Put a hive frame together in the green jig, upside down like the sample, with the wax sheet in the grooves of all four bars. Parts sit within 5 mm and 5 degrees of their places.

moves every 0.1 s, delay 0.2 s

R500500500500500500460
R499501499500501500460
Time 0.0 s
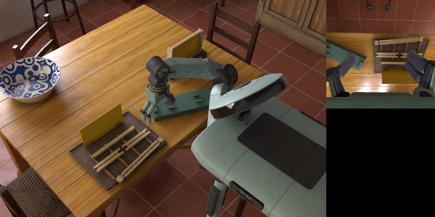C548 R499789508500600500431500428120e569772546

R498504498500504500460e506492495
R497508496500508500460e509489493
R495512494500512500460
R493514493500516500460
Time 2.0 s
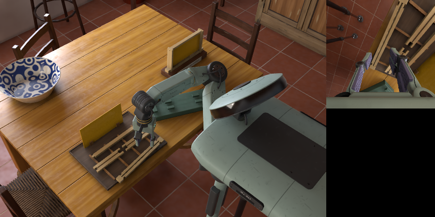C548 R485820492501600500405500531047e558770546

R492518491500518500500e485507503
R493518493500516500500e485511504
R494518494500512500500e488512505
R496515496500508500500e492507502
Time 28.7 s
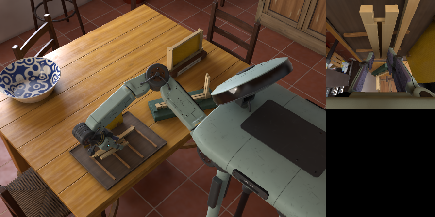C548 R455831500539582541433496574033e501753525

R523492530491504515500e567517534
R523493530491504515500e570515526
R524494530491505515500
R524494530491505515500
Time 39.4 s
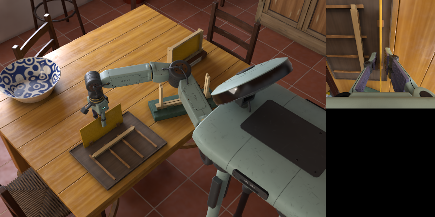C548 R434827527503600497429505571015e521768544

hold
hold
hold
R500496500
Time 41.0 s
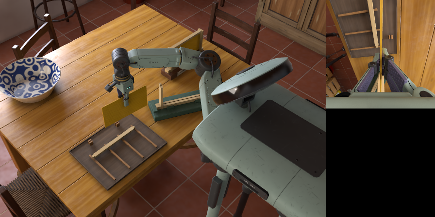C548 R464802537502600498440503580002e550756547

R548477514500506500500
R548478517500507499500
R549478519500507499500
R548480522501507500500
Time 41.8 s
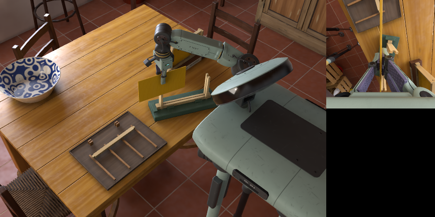C548 R506784554500600499457501590002e588752538

R542492535501507500500
R537496533501506500500
R530501529501505500500
R519505520501503499500
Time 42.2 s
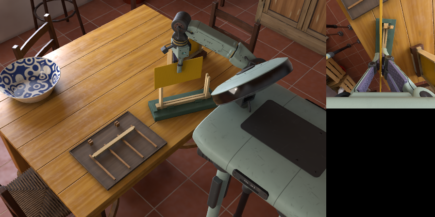C548 R524780569500600500466500594002e598754534

R508507510
R502506503
hold
R500500500
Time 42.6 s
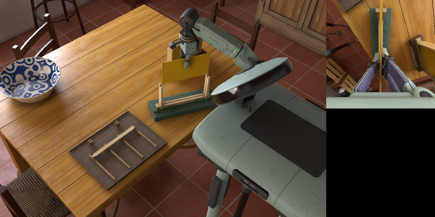C548 R530782576500600500469500595002e601757533

hold
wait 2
R500504500
R499509500
R499511500
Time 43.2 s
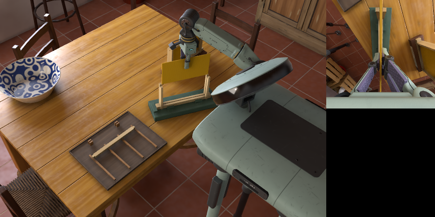C548 R530783576500600501469500595002e602757533

R500510500
R500509500
R500509500
R500506500
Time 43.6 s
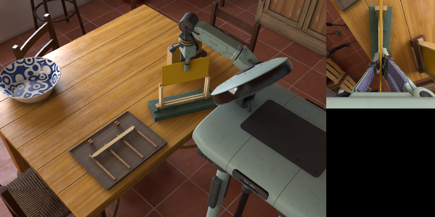C548 R530787576500600500469500595002e603759533

R500503500
hold
hold
R500500500
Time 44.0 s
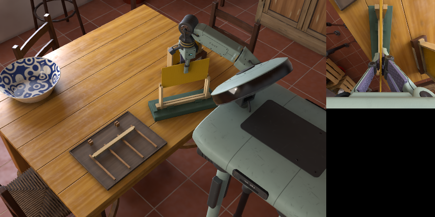C548 R530789576500600501469500595002e603760534

hold
R500501500
R500506500
R500512500e504502498
R500520500e506499495
R500525499e507497493
R500528500e506502496
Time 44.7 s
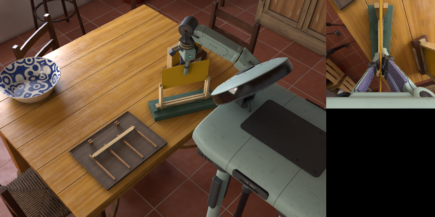C548 R530792576500600501469500595002e604761533

R501528500
R500528500
R500528500
R500525500
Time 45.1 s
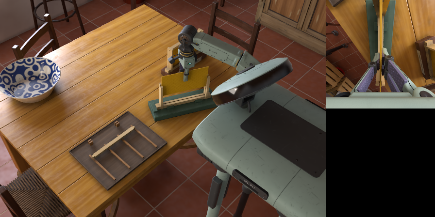C548 R530804576501600500469500595002e606762532

R500521500
R500515500
R500510500
R500508500
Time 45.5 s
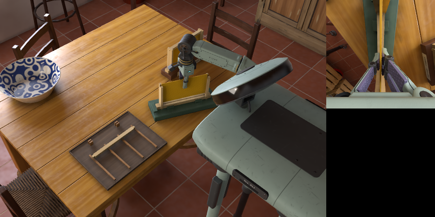C548 R530815576500600500469500595002e608768533

R500506500
R500503500
hold
hold
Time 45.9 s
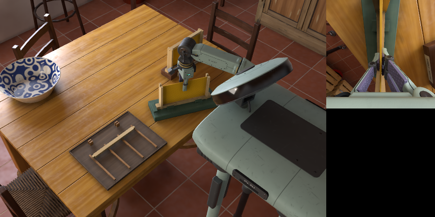C548 R530818576500600501469500595002e609769533

R500500500
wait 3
R500500500500500500530
hold
hold
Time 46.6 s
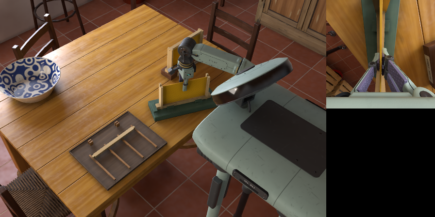C548 R530818576500600500469500595002e609769533

hold
hold
hold
R500498500
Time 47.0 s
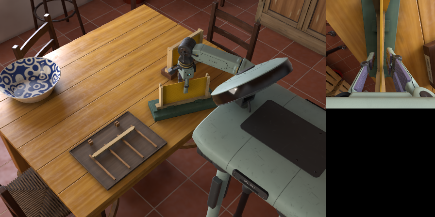C548 R530818576500600500469500595036e609769533

R500492500
R500482500
R500470500
R498463498
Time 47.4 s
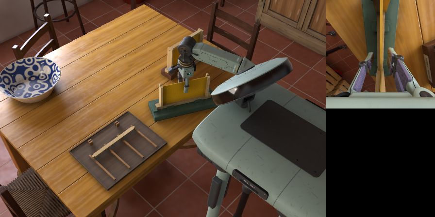C548 R530816576500600500469500595036e609769533

R491466493500499500500
R481475486500497500500
R470485478500496499500
R462491472500495499500
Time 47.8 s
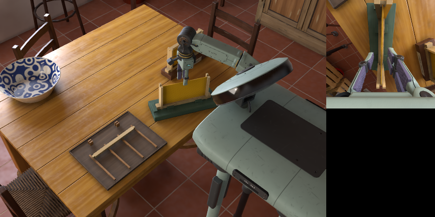C548 R528802574500600501468499595036e606762532

R458494468499494500500
R458498468499494501500
R458501468500494501500
R458505468500494500500
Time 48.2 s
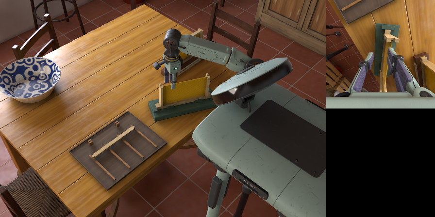C548 R511798561500600500460500592036e597757536

R457508468499494500500
R458511469499494500500
R459514470500494501500e465503513
R460517470500494501500e462515517
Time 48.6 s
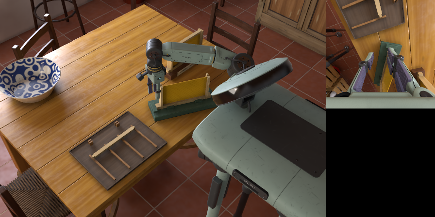C548 R493800547501600500452500588036e584754541

R460520470500494501500e460516516
R460522470500494501500
R460522470500495501500
R461522470500495501500
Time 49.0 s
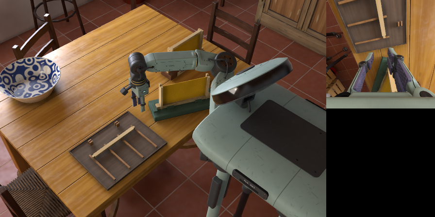C548 R476808533501600500445500583036e567758547

R461522471499495501500
R461522471499494501500
R461523471500494500500
R461522472500495501500
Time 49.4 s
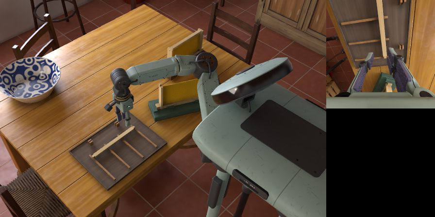C548 R459818520500600500438500579036e548760548

R462522471500495501500
R465522474500495501500
R472522480500496501500
R482518488500497501500
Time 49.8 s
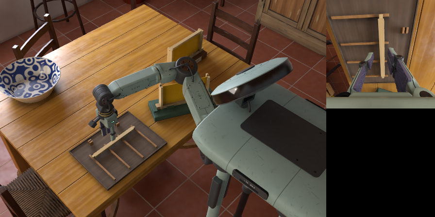C548 R441829505501600500431501573036e523765544

R492512494
R497507498
hold
hold
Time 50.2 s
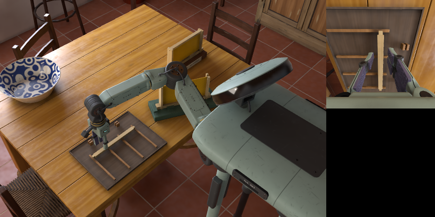C548 R436835501500600500429500571036e517768542

hold
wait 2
R500507500
R500514500
R500518500
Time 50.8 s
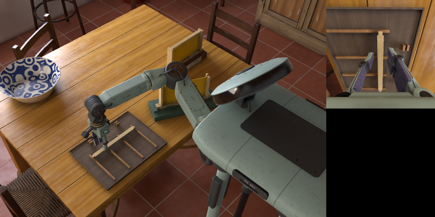C548 R436835501500600500429500571036e517769542

R501517501
R501510500
R500503500
hold
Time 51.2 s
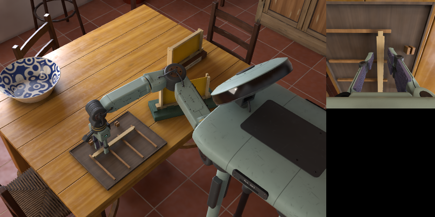C548 R437842502500600500429500571036e517772543

hold
R500500500500500500464
hold
hold
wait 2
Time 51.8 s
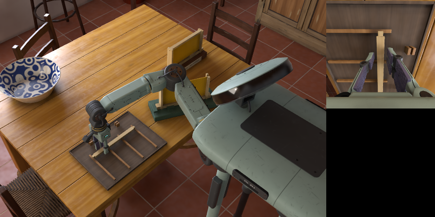C548 R437842502500600500429500571029e517772543

hold
hold
hold
R500497500
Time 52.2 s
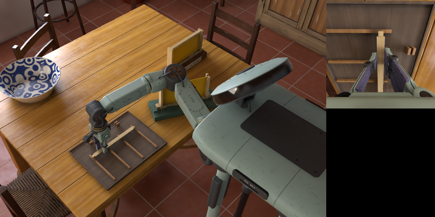C548 R437842501500600500429500571017e516772543

R500490500
R503481503500501500500
R509473508500502500500
R518470516500504500500
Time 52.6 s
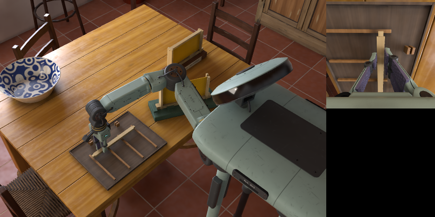C548 R437840501500600500429500571017e517771543

R528472523500507500500
R534475528500509499500
R536478530500509499500
R536478530500508499500
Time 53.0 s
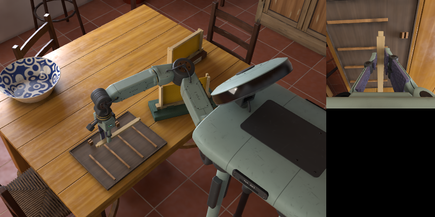C548 R444828508499600500434499575017e527765545

R537476531500509499500
R535477530499509499500
R535477530500509499500
R536477531500508499500
